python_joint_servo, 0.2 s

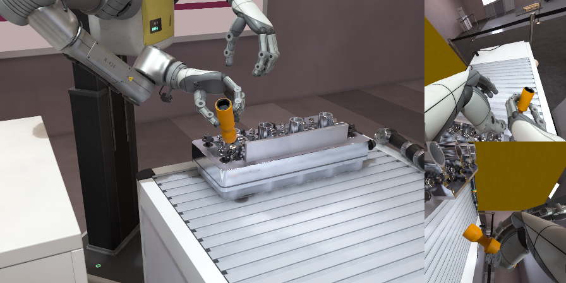R joints 44 99 -96 138 -38 -67 73, 502 -439 250, 59 -60 -53, 79 55 27, 29, tips 15 27 134, 25 72 135, 6 72 135, -11 72 131. L joints 105 -2 -67 58 -107 73 -106, 518 -369 355, -19 -19 -96, -95 27 14, 62, tips 12 -12 134, 25 -90 135, 6 -90 135, -11 -91 131. Torso joints 742. Camera 820 -1368 612, -33 86 -39, 94 35 -1
right.servo_j([0.768, 1.721, -1.673, 2.409, -0.663, -1.175, 1.272])
right.gripper.move(0.029)
right.move_thumb(0.015, 0.027, 0.134)
right.move_index(0.025, 0.072, 0.135)
right.move_middle(0.006, 0.072, 0.135)
right.move_ring(-0.011, 0.072, 0.131)
left.servo_j([1.837, -0.037, -1.177, 1.009, -1.866, 1.269, -1.857])
left.gripper.move(0.062)
left.move_thumb(0.012, -0.012, 0.134)
left.move_index(0.025, -0.090, 0.135)
left.move_middle(0.006, -0.090, 0.135)
left.move_ring(-0.011, -0.091, 0.131)
torso.move(0.742)

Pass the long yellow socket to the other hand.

right.servo_j([0.728, 1.721, -1.693, 2.398, -0.831, -1.191, 1.207])
right.gripper.move(0.014)
right.move_thumb(0.017, 0.063, 0.120)
right.move_index(0.023, 0.052, 0.128)
right.move_middle(0.006, 0.060, 0.130)
right.move_ring(-0.011, 0.067, 0.130)
left.servo_j([1.865, -0.071, -1.175, 1.008, -1.890, 1.277, -1.879])
left.move_index(0.025, -0.091, 0.135)
